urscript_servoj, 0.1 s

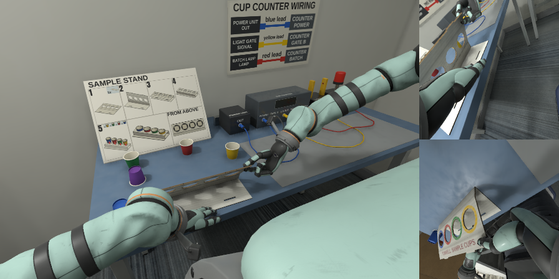R joints 94 68 -108 114 -27 32 -87, 421 -61 93, 2 100 0, -24 0 -97, 0, tips 15 31 104, 14 41 105, 5 38 53. L joints 39 63 -55 139 63 -71 57, 334 116 -2, -12 -5 -99, -69 72 5, 25, tips 47 -87 62, 22 -120 81, 3 -129 86. Torso joints 211. Base. Camera 53 185 444, 80 -31 -51, -38 -93 -4
servoj([1.6370, 1.1851, -1.8782, 1.9901, -0.4670, 0.5591, -1.5217]) # right
rq_move(255) # right
set_thumb([0.015, 0.031, 0.104]) # right
set_index([0.014, 0.041, 0.105]) # right
set_middle([0.005, 0.038, 0.053]) # right
servoj([0.6891, 1.0961, -0.9522, 2.4253, 1.1008, -1.2322, 1.0009]) # left
rq_move(177) # left
set_thumb([0.047, -0.087, 0.062]) # left
set_index([0.022, -0.120, 0.081]) # left
set_middle([0.003, -0.129, 0.086]) # left
set_torso([0.211])
set_base([0.000, 0.000, 0.0000])

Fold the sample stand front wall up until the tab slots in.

servoj([1.6086, 1.1939, -1.8666, 2.0214, -0.5033, 0.4634, -1.5616]) # right
set_thumb([0.013, 0.056, 0.092]) # right
set_index([0.019, 0.017, 0.091]) # right
set_middle([0.005, 0.038, 0.052]) # right
servoj([0.7039, 1.0904, -0.9652, 2.4117, 1.1305, -1.2514, 1.0040]) # left
rq_move(225) # left
set_thumb([0.047, -0.088, 0.063]) # left
set_middle([0.002, -0.116, 0.098]) # left
